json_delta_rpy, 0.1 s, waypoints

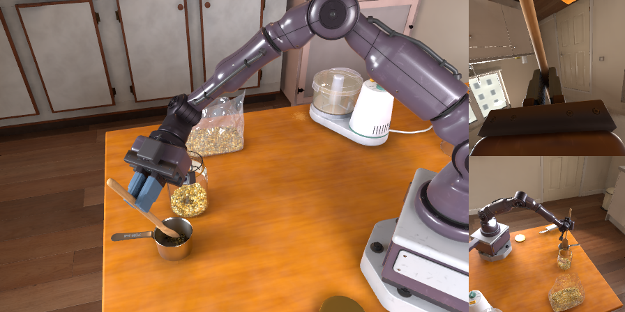R 454 277 213, -10 90 -43, -99 -13 -2, 11. Camera 84 583 664, 41 -67 -62, -86 -52 0

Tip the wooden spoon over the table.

{"arm": {"position": {"x": 0.0, "y": -6.0, "z": 2.6}, "rotation": {"roll": 1.9, "pitch": 0.3, "yaw": 0.1}, "grip": 0.00}}
